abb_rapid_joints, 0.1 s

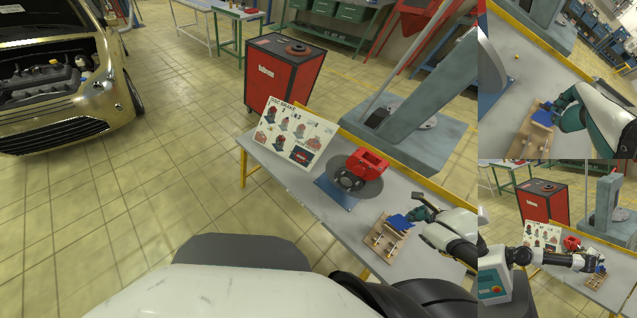R joints -40 73 82 28 -30 85, 289 -683 891, 1 3 -100, 60 -80 -2, 0, tips 15 39 124, 23 53 125, 6 53 125, -10 43 56, -22 42 51. Torso joints 460. Base. Camera 62 -4 1553, 59 4 -80, 5 -100 -1
MoveAbsJ [-39.6,73.2,82.3,28.3,-29.9,84.7], vmax, fine, tool0;
g_MoveTo 0.0;
Set_thumb [15.0,38.6,123.6];
Set_index [22.9,53.4,125.4];
Set_middle [6.1,53.4,125.3];
Set_ring [-10.4,42.7,56.2];
Set_little [-21.8,41.8,51.0];
Set_torso [459.9];
Set_base [0.0,0.0,0.0];

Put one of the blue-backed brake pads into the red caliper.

MoveAbsJ [-33.7,75.7,88.1,31.9,-43.3,87.6], vmax, fine, tool0;
Set_thumb [17.0,54.9,117.8];
Set_index [21.8,44.4,122.2];
Set_middle [5.5,45.3,121.1];
Set_ring [-10.7,43.0,56.1];
Set_little [-21.4,41.8,50.9];
Set_base [0.1,-0.1,0.0];
